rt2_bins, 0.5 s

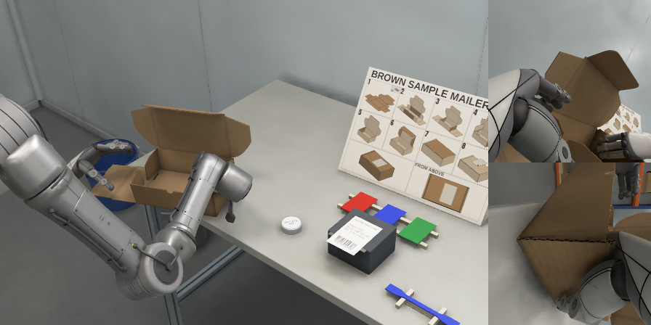R 652 -145 831, 73 23 -64, -29 96 1, 4, tips 17 41 134, 24 60 134, 7 62 135, -12 64 131. L 472 92 895, 39 -91 -17, -85 -28 -45, 104, tips 9 9 133, 25 -111 135, 7 -112 135, -11 -113 131. Base. Camera -249 -1177 1846, 56 60 -57, 69 -72 -8

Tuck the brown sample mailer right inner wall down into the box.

0 128 128 128 128 128 128 255 128 128 128 128 128 128 128 128 128 128 128 128 142 89 122 128 128 132 11 128 124 129 128 128 128 128 130 128 128 132 128 128 128 128
